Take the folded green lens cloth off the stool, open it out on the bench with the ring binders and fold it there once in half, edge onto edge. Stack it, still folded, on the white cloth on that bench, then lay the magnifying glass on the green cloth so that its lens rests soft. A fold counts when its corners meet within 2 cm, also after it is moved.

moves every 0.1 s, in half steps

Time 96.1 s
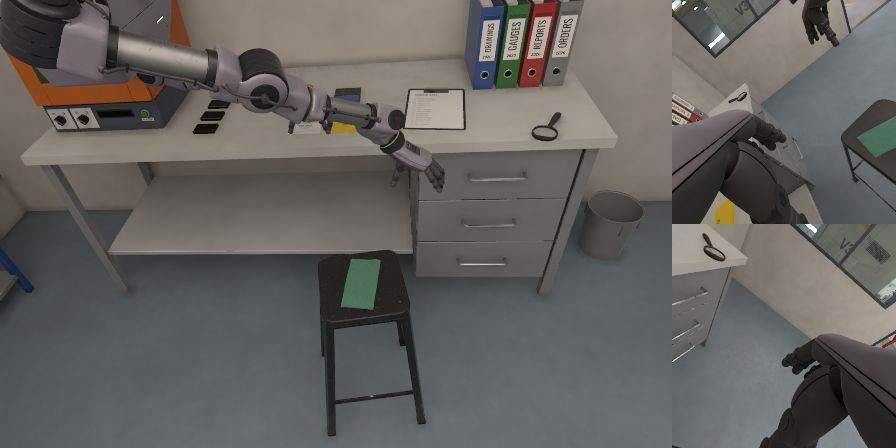C542 R534681491500600500600500492096t515488623i526605624m505606625r484606622l460602603e455585453 L462674558500600500400500508096t515512623i526395624m505394625r484394622l460398603e357617565

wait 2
Lr501511501l500502501
Lr504542494l505524507
Lr505563467l511553495
Lr503550447l512560467
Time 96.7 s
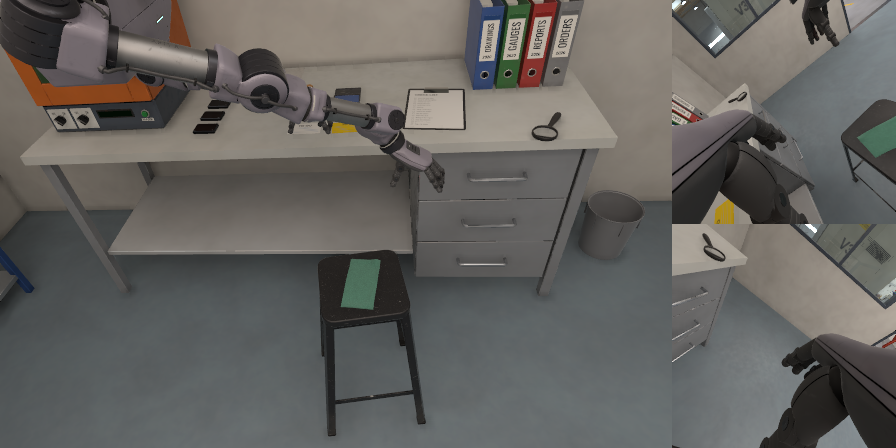C542 R534681491500600500600500492096t515488623i526605624m505606625r484606622l460602603e455585453 L462674558500600500400500508096t515512623i526395624m505394625r488438613l466426609e357617565

Lr501521458l507537454
Lr500503480l501510466
Lr500501493l499498485
Lr500500495l500499494
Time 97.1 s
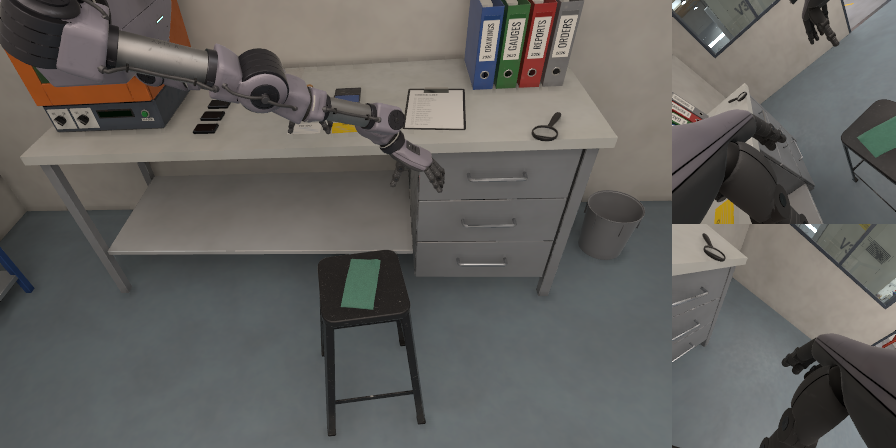C542 R534681491500600500600500492096t515488623i526605624m505606625r484606622l460602603e455585453 L462674558500600500400500508096t515512623i526395624m505394625r489460570l473462563e357617565

hold
Rr501490501l500498501
Rr504458494l505476507
Rr505437467l511447495
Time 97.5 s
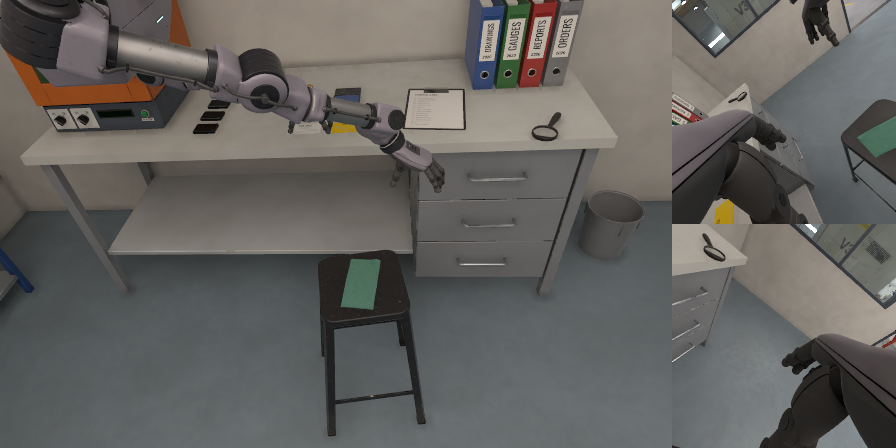C542 R534681491500600500600500492096t515488623i526605624m505606625r485590623l462595606e455585453 L462674558500600500400500508096t515512623i526395624m505394625r489460567l473462560e357617565

Rr503450447l512440467
Rr501479458l507463454
Rr500496480l501490466
Rr500499493l499502485
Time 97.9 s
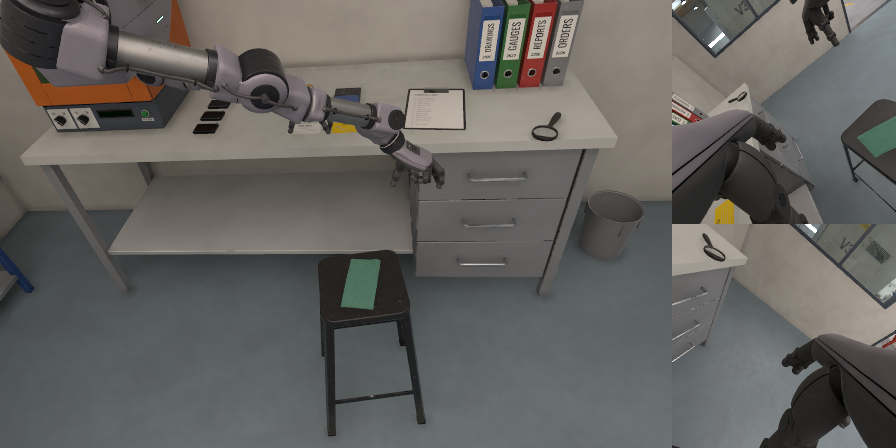C542 R534681491500600500600500492096t515488623i526605624m505606625r489540572l473537566e455585453 L462674558500600500400500508096t515512623i526395624m505394625r489460567l473462560e357617565

Rr500500495l500501494
R503504488497502497500t500503501i500497501m500496500r500501496 L504498507502498499500t500497501i500503501m500504500
R506512469493504494500t500507501i499493501m500493500 L510492517508496494500t500493501i499507501m500507500
R509520442489508487500t500510501i499490501m500490500 L517484529513494489500t500490501i499510501m500510500
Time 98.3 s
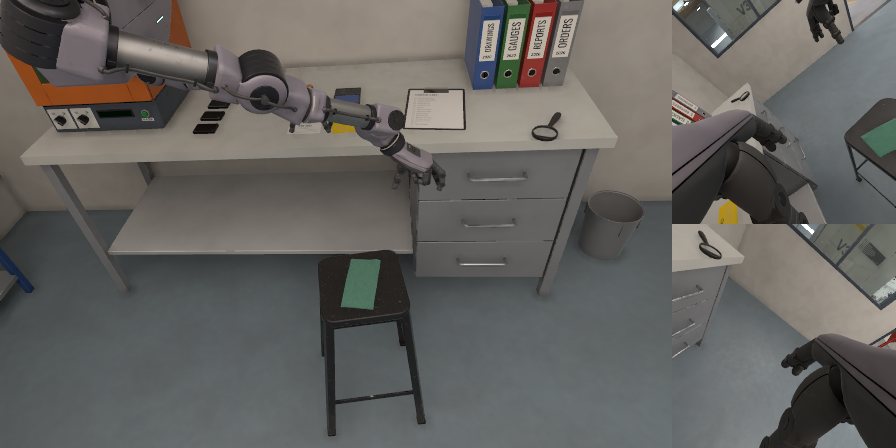C542 R535682489502600498600498490096t515491624i526602626m505603625r489540566l473538560e455586453 L463673560502600502400502507096t515509624i526398626m505398625r489460567l473462560e357616566

R511526420486510482500t500511501i499490500m500489500 L523478539520492487500t500489500i499510500m500511500
R517526407483510479500t500510500i499490500m500489500 L527472545523490483500t500490500i499510500m500511500
R518524403483510477500t500510500i499490500m500489500 L530468541524492480500t500490500i499510500m500511500
R516518401486508476500t500511500i499490500m500490500 L531466539523494477500t500489500i499510500m500510500
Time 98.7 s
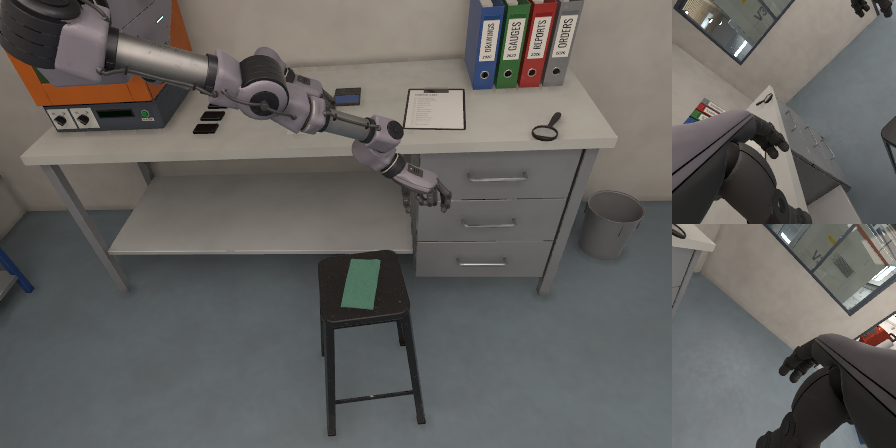C542 R539688470516598486597482485069t515504625i524588626m505589625r489540566l473538560e455588449 L469667569513598518401513502069t515496624i524412626m505412625r489460567l473462560e358616567

R518512403486506474500t500511500i499490500m500489500 L532462535523496477500t500489500i499510500m500511500
R520504408488502474500t500511500i499490500m500489500 L532460527523498477500t500489500i499510500m500511500
R518502410490502475500t500510500i499489500m500489500 L532458521523502477500t500490500i499511500m500511500
R521494413490500475500t500510500i499495500m500495500 L532460513521504477500t500490500i499506500m500505500
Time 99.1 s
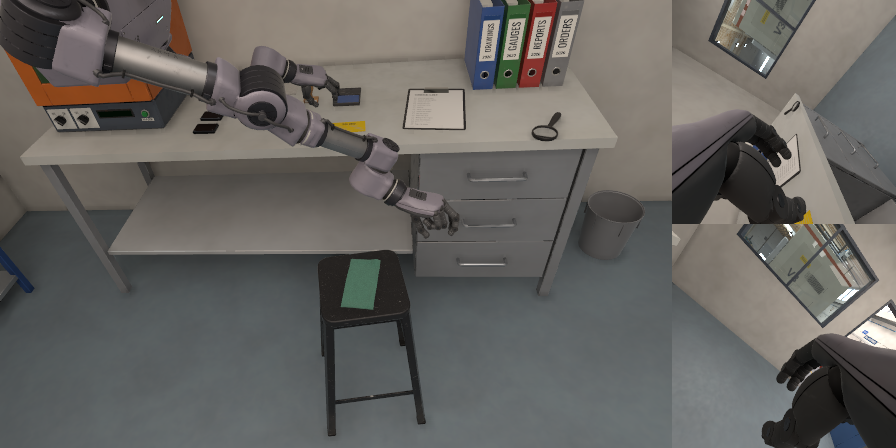C542 R544689449533592479592463484042t515518625i523575626m505575625r489540566l473538560e455590444 L476659576528590533404528504042t515482624i523425626m505425625r489460567l473462560e359616570

R521490421492496475500t500503500i499495500m500495500 L531460506521508477500t500498500i499506500m500505500
R522484425494494476500t500503500 L532464498518512478500t500497500
R519482430496492478500t500502499i500496499l500500499 L530466489516516477500i500503499l500500499
R517482438497488479500t500509498i500494499m500496499r500500498l500500498 L528474481513520481500t500491499i500505499m500504499r500500498l500500498
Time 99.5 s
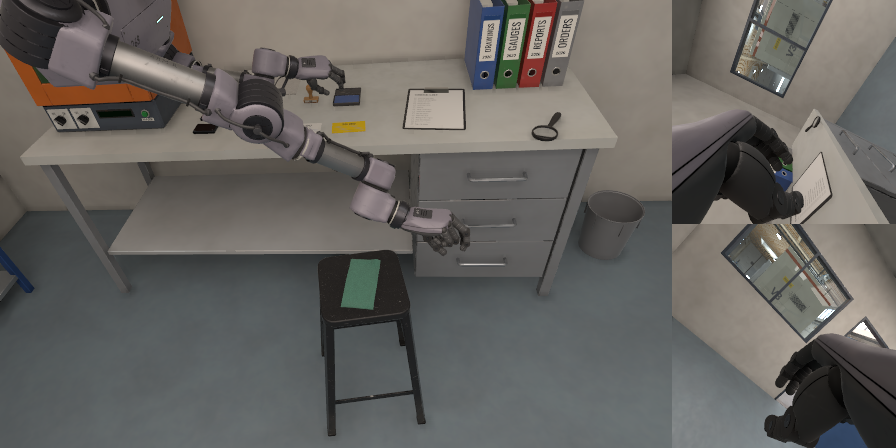C542 R549686434549584477585448490032t515523624i523570626m505570625r489540566l473538560e453594439 L483650576545579542411542516032t515477624i522431626m505430625r489460567l473462560e361615572

R514482442499486481500t500501500i500499500m500499500r500499500l500500499 L526486472510524484500t500498500i500499500m500501500r500500499l500500499
R510486449500484485500i500501500r500500501 L524500465503528488500i500498500
R506488456501482488500t500497501r500500501l500500501 L518512463496532493500r500500501l500500501
R499496465502480492500m500501500 L511520466492532500500m500499500
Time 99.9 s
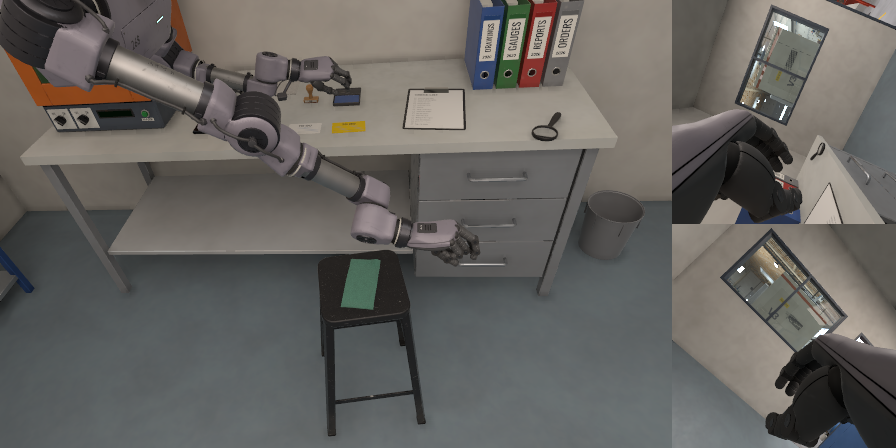C542 R551682423560578483579439499029t515525624i522569625m505569625r489540566l473538559e452597434 L489649569559573534420549534029t515475624i522431625m505431625r489460566l473462559e363614576

R496500470503478495500i500501500 L508526469491532504500e518492526
R488506474504478499500 L506528471488530507500e521490530
R482514483507476504500 L500528475489528510500
R475522487506476510500 L496528478489528511500
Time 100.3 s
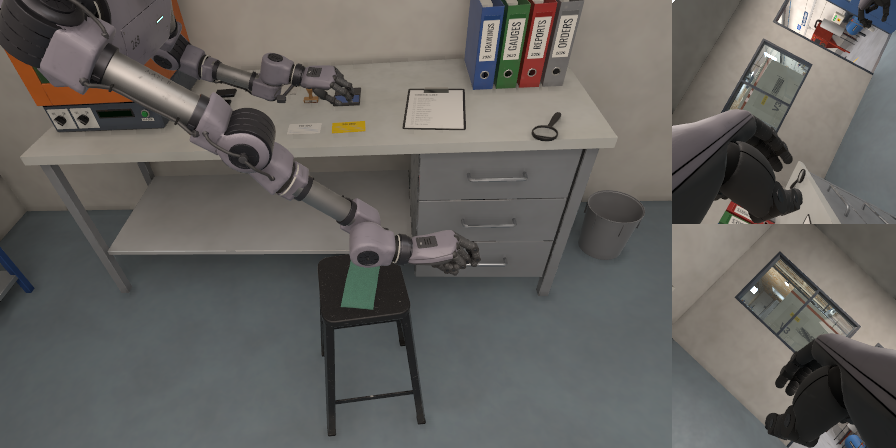C542 R550684418562578496578439510030t515524624i522569625m505569625r489540566l473538559e448603427 L490655562561577516427549548029t515475624i523430625m505431625r489460566l473462559e367612581

R464530486505478514500 L492530477489528511500
R466524487505478512500e474524466 L491528481488528513500
R470516482504478509500e456540463 L488528482490528514500
R466510479502478509500e453540460 L483530485490528516500
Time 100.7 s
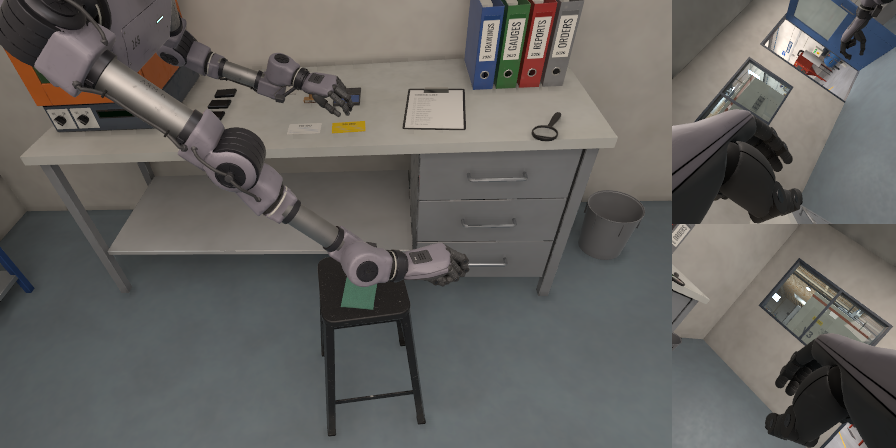C542 R542689415554584507581446522030t515524624i522570625m505569625r489540566l473538559e442608420 L487662557555583497433546558030t515475624i523430625m505431625r489460566l473462559e371611585

R474494481501476504500 L484530483489524518500
R473488486499474504500 L487528480491526518500
R469484498497472505500 L492528475491526518500
R461484512496472507500 L513522466493528517500
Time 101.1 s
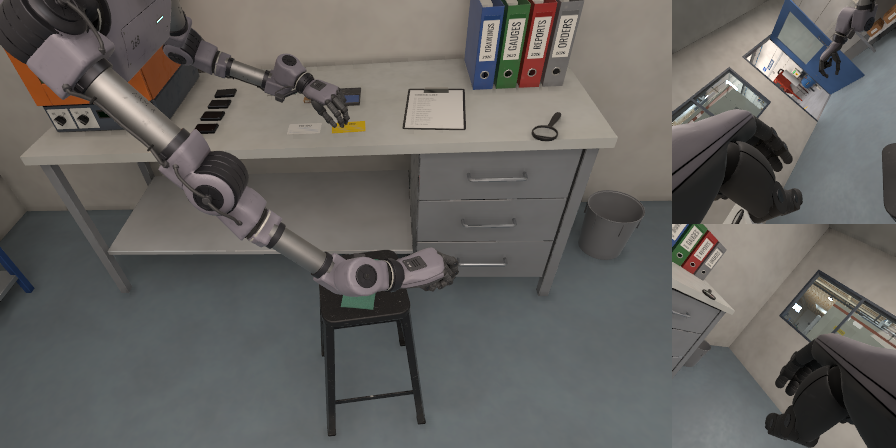C542 R536688413549586515578450537030t515524624i522570625m505569625r489540566l473538559e433614412 L484668552543589482439543567030t515475624i523430625m505431625r489460566l473462559e376612586

R457486530497470510500 L537514456498530516500
R450492549498470514500 L552508452504532516500
R442496563497470518500 L559506450508530515500
R433496571495470519500 L554508446512528516500
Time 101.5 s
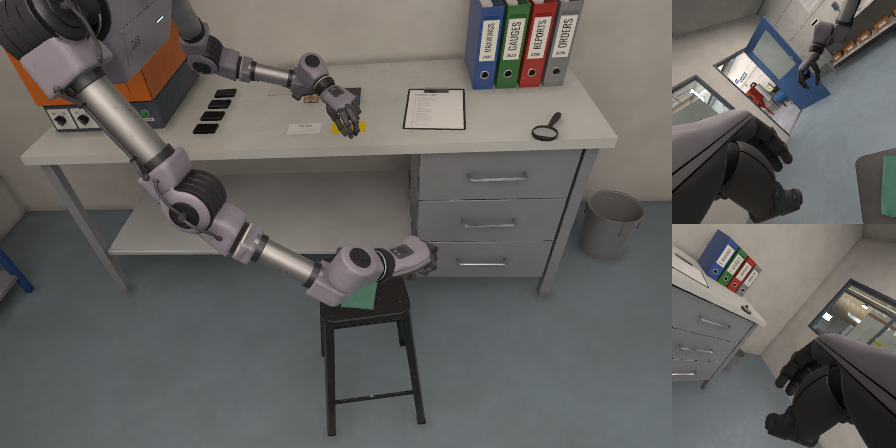C542 R525686422536591521573459554030t515524624i522570625m505569625r489540566l473538559e422620409 L493671542528593476451535580030t515475624i523430625m505431625r489460566l473462559e394619579

R427492573492470521500 L542512443516526517500
R422484566488472522500 L531514440518524519500
R416480558485474525500 L528516435518522519500
R415472548481478524500 L528514427520520518500
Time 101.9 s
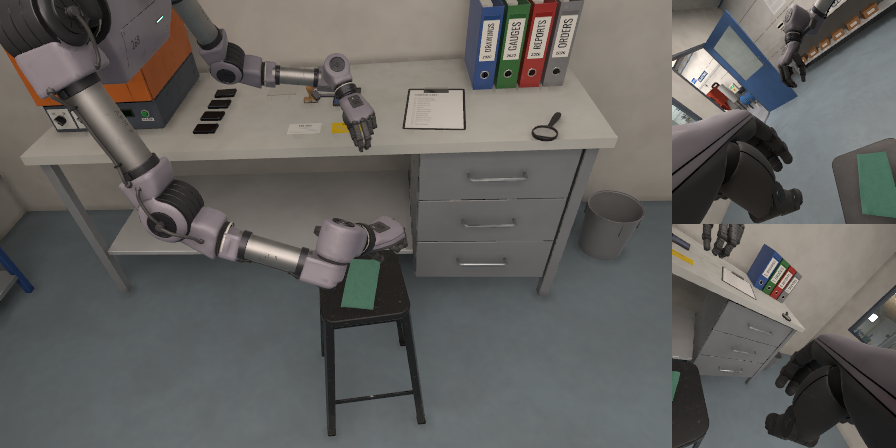C542 R508684436517597517566476571030t515524624i522570625m505569625r489540566l473538559e410625410 L500674529512598484463519591030t515475624i523430625m505431625r489460566l473462559e411622568

R413464539477484525500 L529510423523520516500
R423462525478492521500 L524504432522516512500
R442466516481498516500 L520498447518512509500
R464476509489498510500 L511498468511506505500
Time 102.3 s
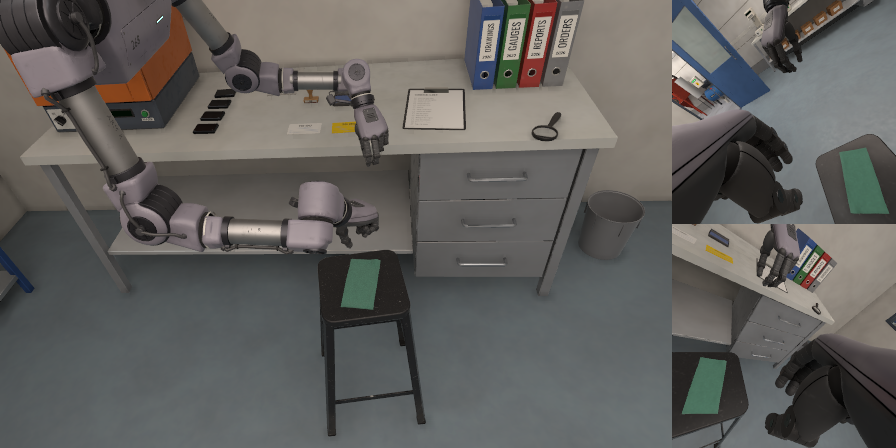C542 R492677440502600501564498577030t515524624i522570625m505569625r489540566l473538559e399628413 L505676516501600498473502596030t515475624i523430625m505431625r489460566l473462559e424623554

R486488505 L506498487
hold
L500500500500500500500
hold
